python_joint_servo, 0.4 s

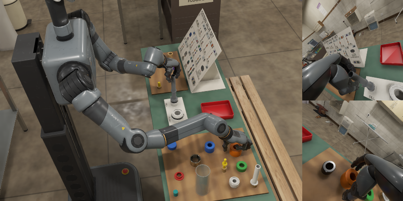R joints 31 31 -35 67 25 -48 33, 695 -268 40, 0 0 -100, 100 -2 0, 75, tips 16 1 123, 28 92 125, 6 93 125, -13 40 67. L joints 17 12 -44 115 -19 -115 79, 479 94 190, 0 1 -100, -76 -65 0, 27, tips 17 -25 123, 25 -68 125, 6 -68 124, -13 -40 66. Torso joints 778. Base. Camera 282 -1166 1310, 4 71 -70, 99 -14 -8
right.servo_j([0.548, 0.547, -0.615, 1.166, 0.428, -0.830, 0.579])
right.gripper.move(0.075)
right.move_thumb(0.016, 0.001, 0.123)
right.move_index(0.028, 0.092, 0.125)
right.move_middle(0.006, 0.093, 0.125)
right.move_ring(-0.013, 0.040, 0.067)
left.servo_j([0.288, 0.215, -0.769, 2.008, -0.328, -2.011, 1.381])
left.gripper.move(0.027)
left.move_thumb(0.017, -0.025, 0.123)
left.move_index(0.025, -0.068, 0.125)
left.move_middle(0.006, -0.068, 0.124)
left.move_ring(-0.013, -0.040, 0.066)
torso.move(0.778)
base.move(0.000, 0.000, 0.000)

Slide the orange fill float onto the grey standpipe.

right.servo_j([0.547, 0.548, -0.614, 1.167, 0.428, -0.830, 0.579])
right.gripper.move(0.063)
right.move_thumb(0.016, 0.008, 0.123)
right.move_index(0.028, 0.086, 0.125)
right.move_middle(0.006, 0.086, 0.125)
left.servo_j([0.288, 0.223, -0.770, 2.020, -0.319, -2.002, 1.361])
left.gripper.move(0.016)
left.move_thumb(0.017, -0.031, 0.124)
left.move_index(0.024, -0.063, 0.125)
left.move_middle(0.006, -0.062, 0.125)
left.move_ring(-0.013, -0.041, 0.066)
